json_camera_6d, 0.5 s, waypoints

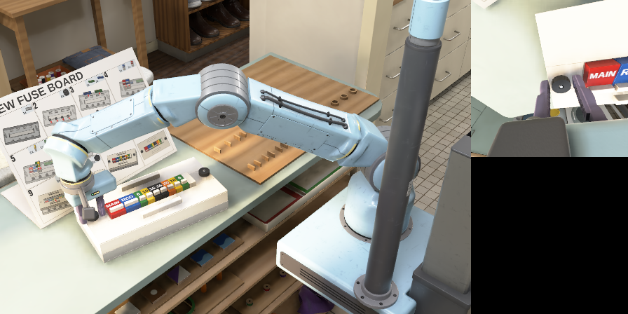R -328 131 1298, 1 81 59, 80 -36 48, 33. Base. Camera 948, -1 -81 -59
{"arm": {"position": [-0.328, 0.131, 1.298], "rotation": [-0.602, -0.468, 0.647, 0.799, -0.363, 0.480], "gripper": 0.033}, "base": [0.000, 0.000, 0.000]}

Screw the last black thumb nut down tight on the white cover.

{"arm": {"position": [-0.314, 0.134, 1.293], "rotation": [-0.993, 0.076, -0.087, -0.115, -0.586, 0.802], "gripper": 0.033}, "base": [0.000, 0.000, 0.000]}
